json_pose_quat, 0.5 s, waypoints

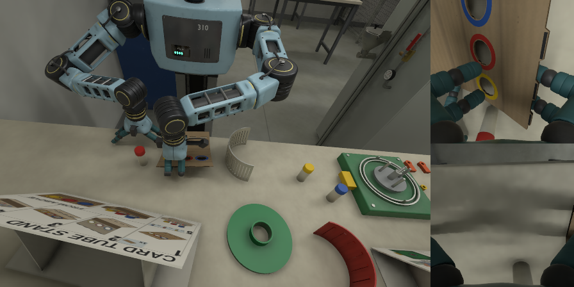R 366 -158 -1, 0 -4 -100, 3 100 -4, 112, tips 18 -95 113, 19 95 112, -19 95 112, -19 -94 113. L 473 -10 47, -12 -1 -99, 99 6 -12, 40, tips 18 28 112, 19 -28 113, -19 -28 112, -19 28 112. Base. Camera 842 79 574, -66 4 -75, -3 100 8
{"right": {"position": [0.366, -0.158, -0.001], "rotation": [0.001, 0.014, 1.000, -0.020], "gripper": 0.112, "thumb": [0.018, -0.095, 0.113], "index": [0.019, 0.095, 0.112], "middle": [-0.019, 0.095, 0.112], "ring": [-0.019, -0.094, 0.113]}, "left": {"position": [0.473, -0.010, 0.047], "rotation": [0.043, -0.683, -0.727, 0.045], "gripper": 0.040, "thumb": [0.018, 0.028, 0.112], "index": [0.019, -0.028, 0.113], "middle": [-0.019, -0.028, 0.112], "ring": [-0.019, 0.028, 0.112]}, "base": [0.000, 0.000, 0.000]}

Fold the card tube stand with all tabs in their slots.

{"right": {"position": [0.392, -0.159, -0.003], "rotation": [0.001, 0.021, 0.999, -0.034], "thumb": [0.018, -0.094, 0.113], "index": [0.019, 0.092, 0.115], "middle": [-0.019, 0.092, 0.115], "ring": [-0.019, -0.093, 0.113]}, "left": {"position": [0.496, -0.010, 0.046], "rotation": [0.042, -0.683, -0.728, 0.043], "ring": [-0.019, 0.027, 0.112]}}
